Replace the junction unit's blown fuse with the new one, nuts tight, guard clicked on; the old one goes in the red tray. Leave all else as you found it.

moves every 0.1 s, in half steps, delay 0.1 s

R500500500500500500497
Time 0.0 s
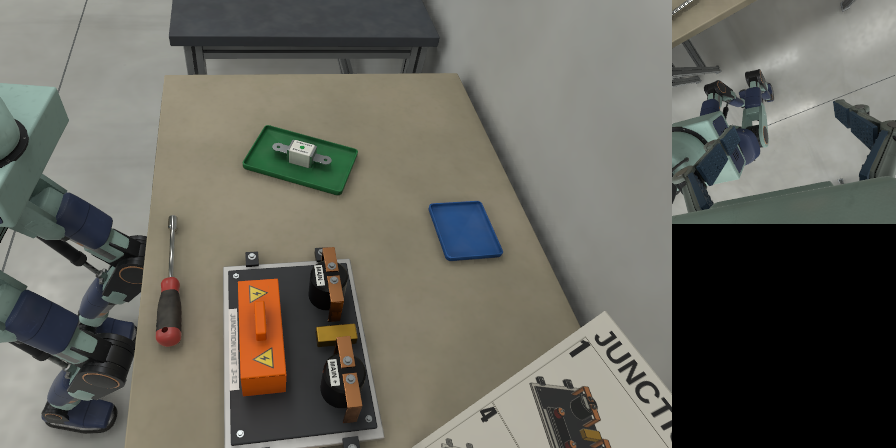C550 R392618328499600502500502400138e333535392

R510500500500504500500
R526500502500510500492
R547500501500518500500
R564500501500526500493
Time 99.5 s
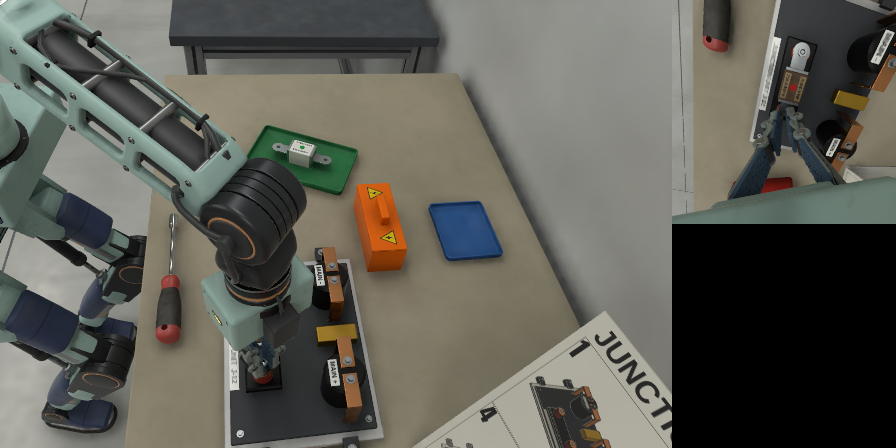C550 R494650320500600498579502562009e420554359

hold
hold
hold
R500492498
R500480498
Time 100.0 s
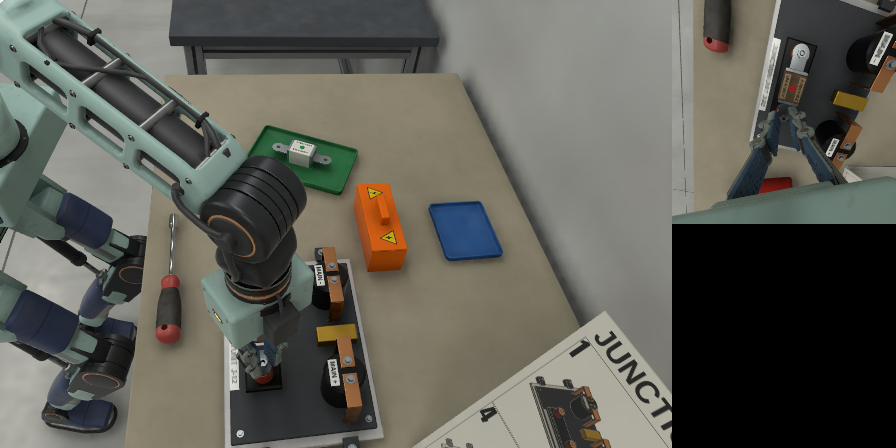C550 R494650320500600498579502562017e420554360

R500480500500512500500
R500490500500528500500
R502498499502554500500
R502500499502584500500
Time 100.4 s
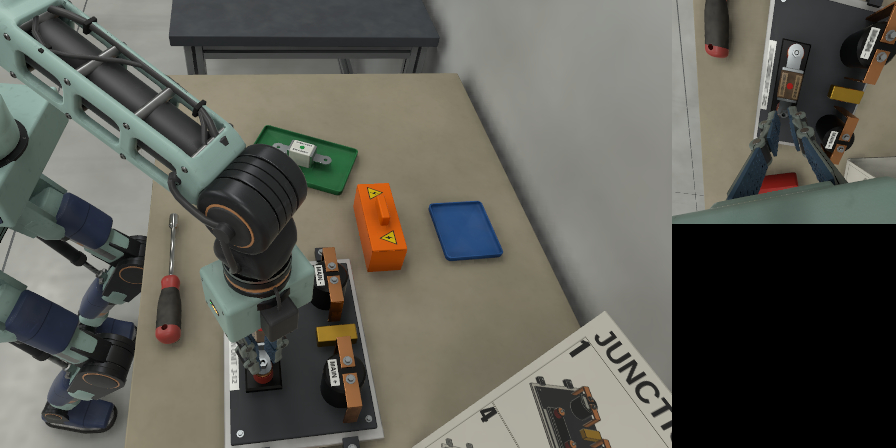C550 R494647320499600498584502554017e420553361

R500502500500602502500
R500500502500606502500
R500500500500604500500
R500500498500606500500
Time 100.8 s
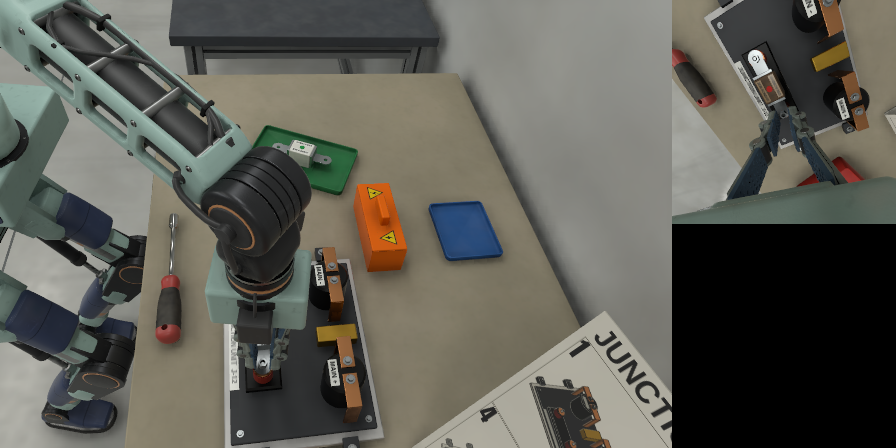C550 R494647320498600499599502486017e423553364

R500500500500606500500
R500500500500606500500
R500498500500604500500
R500500500500606502500
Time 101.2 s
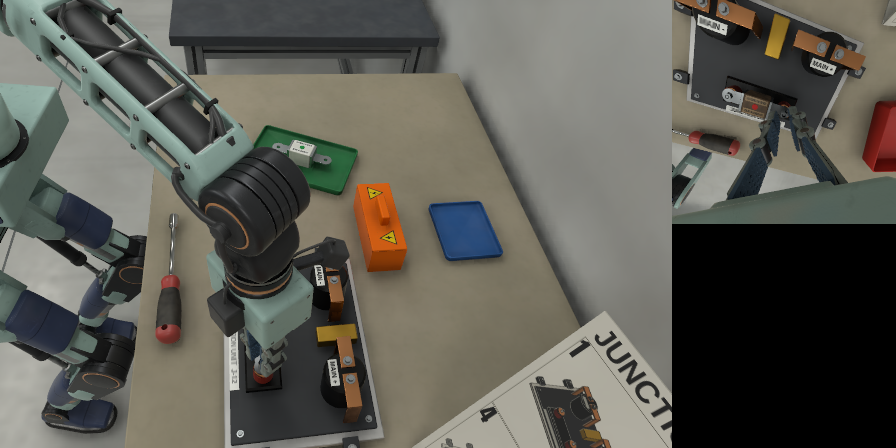C550 R495647320498600501559502419017e425553368

R500500500500606502500
R500502500500606500500
R498500500500604500500
R500500500500604500500
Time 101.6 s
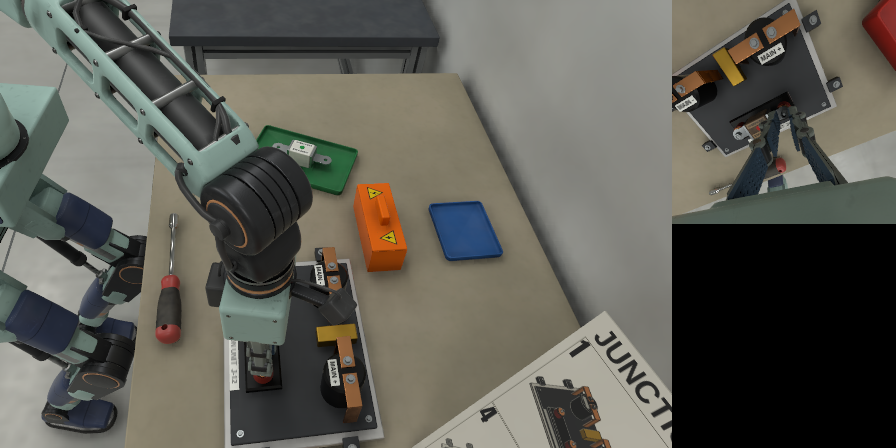C550 R495647320499600502482502402017e428553372

R500500500500604500500
R500500500500604500500
R500500502500604500500
R500500502500606500500
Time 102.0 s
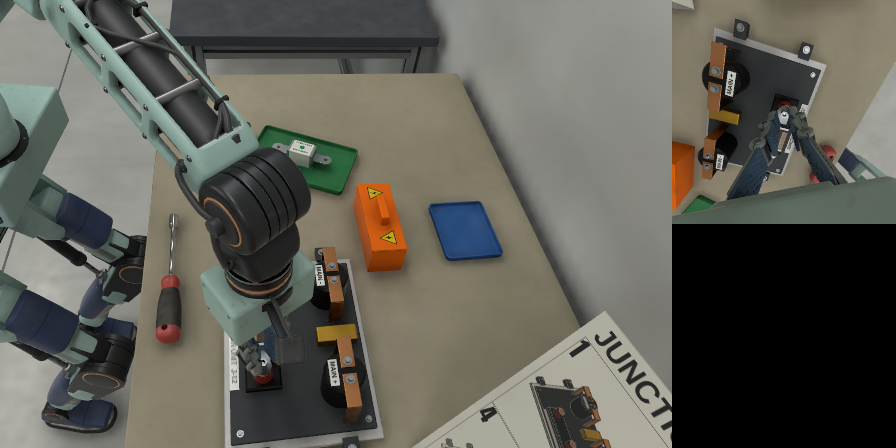C550 R495646320502600502412502452017e432554377

R500502500500604500500e520510521
R500502500502604500500
R500500500500606500500
R500498498500604500500
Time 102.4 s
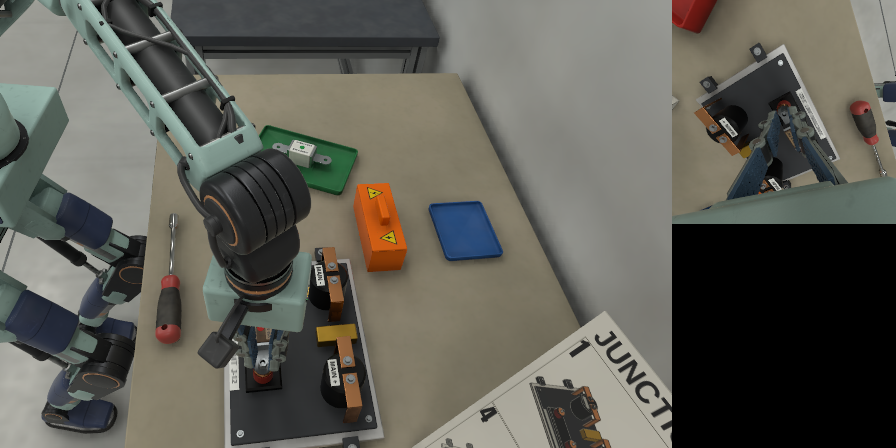C550 R495647320503600501405502530017e435556382

R500500500500604500500
R500500500500606500500
R500500502500604500500
R500502500500606500500
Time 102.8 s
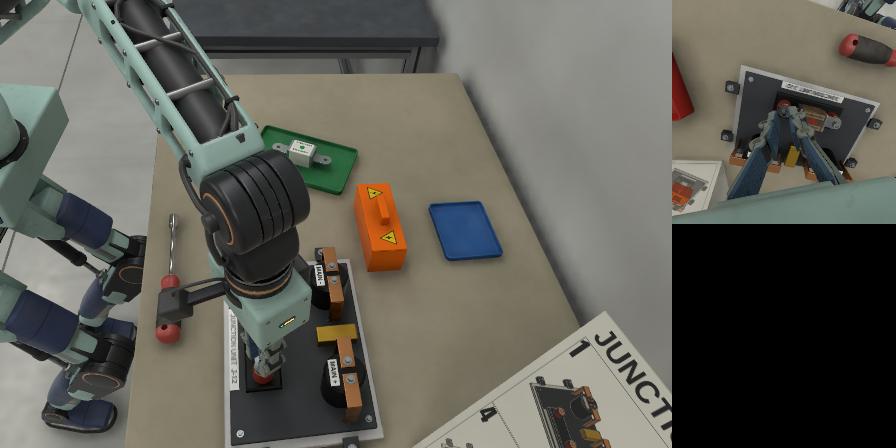C550 R495646320503600499455502589017e439558385

R500502500500604502500
R500500500501604502500
R500500500500604500500
R500500500500604500500
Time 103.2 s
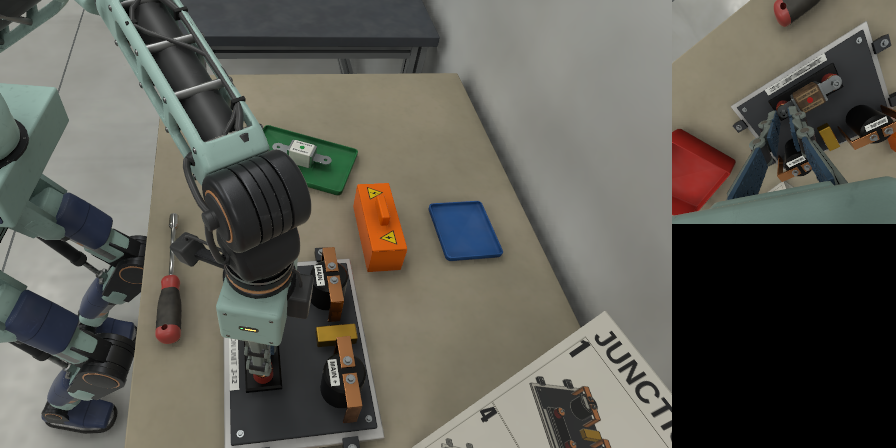C550 R494647320500600498523502597017e441561388

R500500502500584500500
R502500500500556500500e515516514
R500506500500530500500
R500516500500510500500
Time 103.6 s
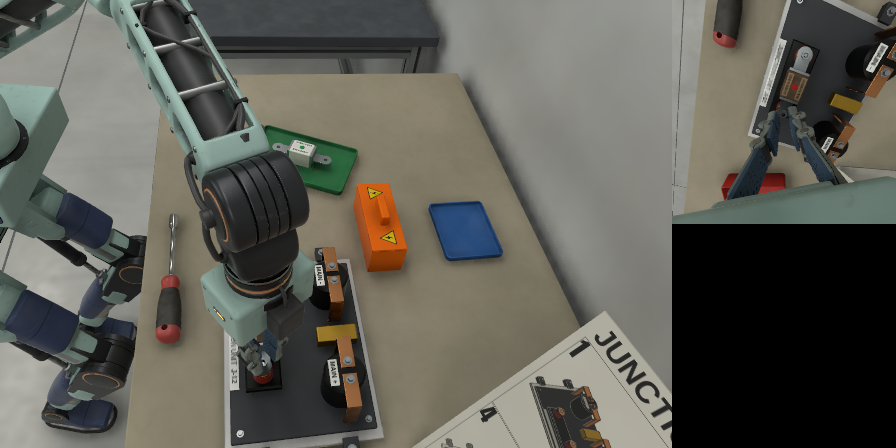C550 R494646320500600498576502565017e444563391

R499518498
R498514500
R500506500
hold
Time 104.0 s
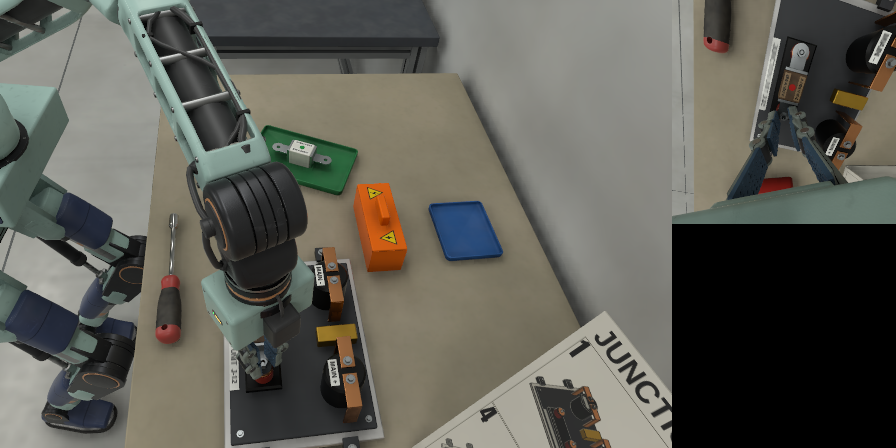C550 R494650320499600498579502562017e445565391

hold
R500500500500500500484
hold
hold
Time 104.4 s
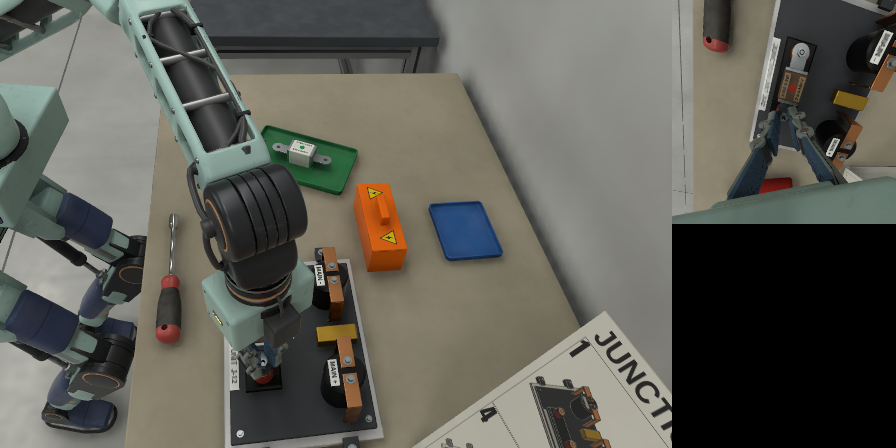C550 R494650320499600498579502562013e445565391

hold
hold
R500500500500488500500
R500498500500472500500
